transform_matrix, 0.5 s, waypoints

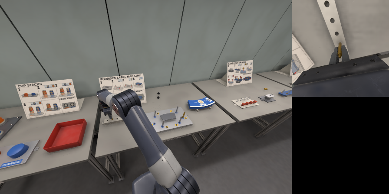R 597 282 930, 0 0 -100, -100 1 0, 11. Base. Head -14 39. Camera 25 133 1553, 75 -19 -63, -25 -97 0
matrix: -0.006 -1.000 0.003 0.597 -1.000 0.006 -0.001 0.282 0.001 -0.003 -1.000 0.930; gripper: 0.011
base: 0.000 0.000 0.000
head: -0.250 0.680

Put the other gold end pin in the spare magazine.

matrix: -0.006 -1.000 0.003 0.595 -1.000 0.006 -0.001 0.279 0.001 -0.003 -1.000 0.979; gripper: 0.000
base: 0.000 0.000 -0.001
